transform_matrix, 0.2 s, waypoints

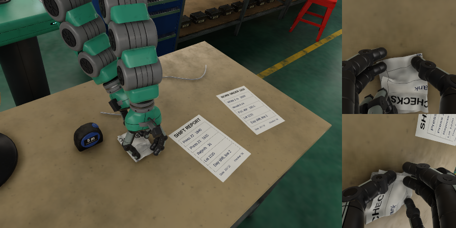R 769 7 22, 65 13 -75, 74 14 66, 8, tips 0 -12 145, 12 13 146, -12 13 147. L 821 -37 19, 22 -3 -97, -35 -93 -5, 34, tips 0 26 145, 12 -25 147, -12 -25 147. Camera 1099 -372 602, -39 60 -70, 74 66 14
right matrix: -0.191 0.738 0.647 0.769 0.982 0.142 0.128 0.007 0.003 0.659 -0.752 0.022; gripper: 0.008; thumb: 0.000 -0.012 0.145; index: 0.012 0.013 0.146; middle: -0.012 0.013 0.147
left matrix: 0.909 -0.351 0.223 0.821 -0.353 -0.935 -0.033 -0.037 0.220 -0.049 -0.974 0.019; gripper: 0.034; thumb: 0.000 0.026 0.145; index: 0.012 -0.025 0.147; middle: -0.012 -0.025 0.147

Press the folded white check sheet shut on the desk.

right matrix: -0.191 0.739 0.646 0.768 0.982 0.142 0.129 0.007 0.003 0.659 -0.752 0.018; gripper: 0.017; thumb: 0.000 -0.020 0.147; index: 0.012 0.013 0.147
left matrix: 0.906 -0.360 0.221 0.821 -0.359 -0.932 -0.046 -0.037 0.223 -0.038 -0.974 0.012; gripper: 0.039; thumb: 0.000 0.029 0.147; middle: -0.012 -0.029 0.149
